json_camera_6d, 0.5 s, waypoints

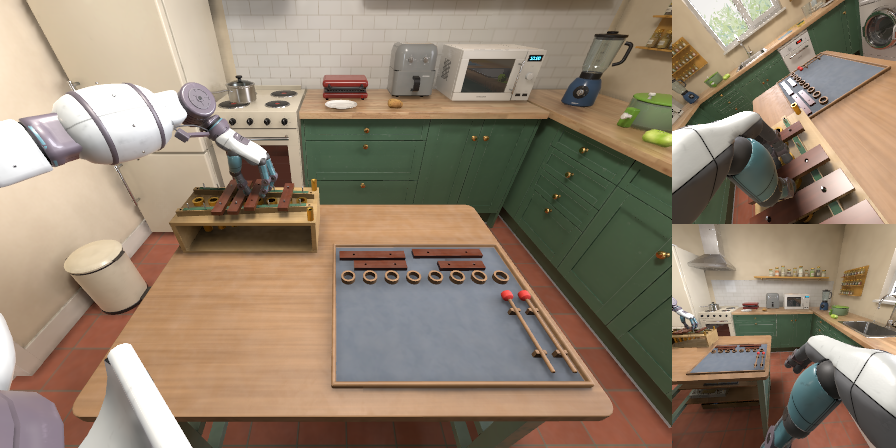R 584 324 -65, -47 47 75, 33 -69 64, 119, tips 21 -13 152, 30 130 154, 6 130 155. L -233 -100 779, -1 79 61, -100 0 -2, 24, tips 22 -35 154, 34 -79 155, 9 -79 155. Base. Head 40 38. Camera 1368, 0 -79 -61
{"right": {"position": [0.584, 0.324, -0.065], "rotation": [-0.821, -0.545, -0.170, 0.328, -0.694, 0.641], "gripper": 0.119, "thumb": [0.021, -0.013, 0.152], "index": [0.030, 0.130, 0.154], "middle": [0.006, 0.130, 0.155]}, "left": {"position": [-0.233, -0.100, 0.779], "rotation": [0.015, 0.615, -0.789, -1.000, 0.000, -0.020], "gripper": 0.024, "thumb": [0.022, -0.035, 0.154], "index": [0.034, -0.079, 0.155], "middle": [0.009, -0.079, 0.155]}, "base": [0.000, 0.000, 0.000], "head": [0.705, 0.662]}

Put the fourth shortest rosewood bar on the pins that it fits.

{"right": {"position": [0.584, 0.324, -0.065], "rotation": [-0.821, -0.545, -0.171, 0.328, -0.694, 0.642], "gripper": 0.119, "thumb": [0.021, -0.013, 0.152], "index": [0.030, 0.130, 0.154], "middle": [0.006, 0.130, 0.155]}, "left": {"position": [-0.233, -0.100, 0.779], "rotation": [0.016, 0.615, -0.788, -1.000, 0.001, -0.020], "gripper": 0.027, "thumb": [0.021, -0.033, 0.154], "index": [0.034, -0.080, 0.155], "middle": [0.009, -0.080, 0.155]}, "base": [0.000, 0.000, 0.000], "head": [0.705, 0.662]}
